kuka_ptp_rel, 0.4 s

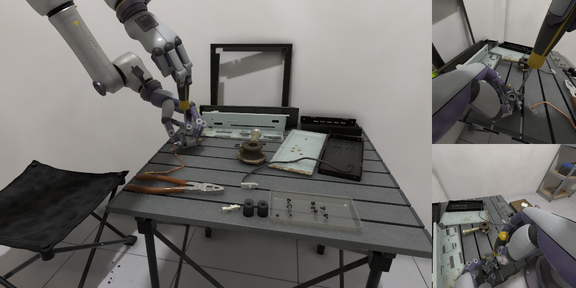R joints -29 86 50 123 -77 -10, 566 24 189, 41 -2 -91, -22 -97 -8, 16, tips 14 35 136, 24 69 138, 5 65 137, -11 28 71. L joints 17 95 62 -112 -35 83, 602 62 23, -30 -55 -78, -88 48 0, 30, tips 17 -29 136, 24 -73 137, 5 -78 137, -11 -28 70. Camera 145 -487 320, 66 63 -40, 69 -72 -1

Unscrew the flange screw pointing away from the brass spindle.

R: GRIP(0.9)
R: SET_thumb({thumb_x 0.4, thumb_y 1.1, thumb_z -0.1})
L: GRIP(15.3)
L: SET_thumb({thumb_x 0.0, thumb_y 1.5, thumb_z 0.5})
L: SET_index({index_x 0.0, index_y -1.3, index_z -0.6})
L: SET_middle({middle_x 0.0, middle_y -1.0, middle_z 0.0})
